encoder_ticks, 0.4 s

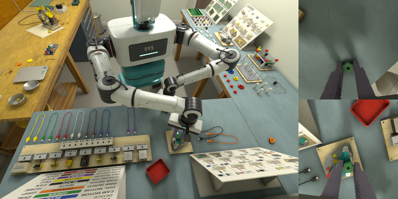R joints 95 2 -94 60 -84 89 99, 536 12 139, 0 0 -100, -65 -76 0, 23. L joints 92 22 -112 121 80 -71 46, 315 61 15, 0 0 -100, -81 -59 0, 23. Torso joints 369. Base. Camera 709 -223 782, -54 23 -81, 36 93 2
3129,2073,979,2736,1093,3061,3173,23,3090,2300,775,3422,2957,1237,2574,23,369,0,0,2048

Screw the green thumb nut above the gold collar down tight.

3154,2070,942,2732,1132,3044,3760,38,3093,2301,778,3424,2963,1234,2573,0,366,0,0,2048
